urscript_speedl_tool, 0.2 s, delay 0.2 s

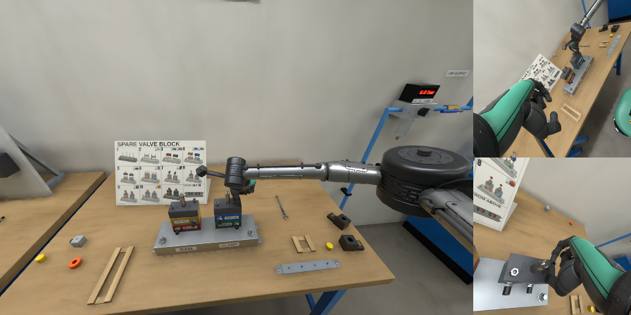R 9 440 433, 0 100 -1, 25 1 97, 0, tips 19 36 106, 21 57 108, 7 44 63, -10 41 57, -21 41 52. L -354 155 116, 0 100 0, -40 0 -91, 12, tips 17 -28 106, 17 -67 108, 6 -44 74, -10 -40 66, -21 -39 59. Base. Camera 601, 0 52 85, 100 -1 0

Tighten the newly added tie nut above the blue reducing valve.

speedl(in_tool([-0.002, 0.001, 0.000, -0.01, 0.00, 0.36]), a=5) # right
rq_move(255) # right
set_thumb([-0.004, -0.042, 0.025]) # right
set_index([0.002, 0.049, 0.035]) # right
set_middle([0.001, -0.005, -0.001]) # right
set_ring([0.000, 0.000, 0.006]) # right
set_little([0.000, 0.000, 0.000]) # right
speedl(in_tool([0.000, 0.000, 0.000, 0.00, 0.00, 0.00]), a=5) # left
rq_move(222) # left
set_thumb([0.000, 0.000, 0.000]) # left
set_index([0.000, 0.000, 0.000]) # left
set_middle([0.000, 0.000, 0.000]) # left
set_ring([0.000, 0.000, 0.000]) # left
set_little([0.000, 0.000, 0.000]) # left
set_base([0.000, 0.000, 0.00])
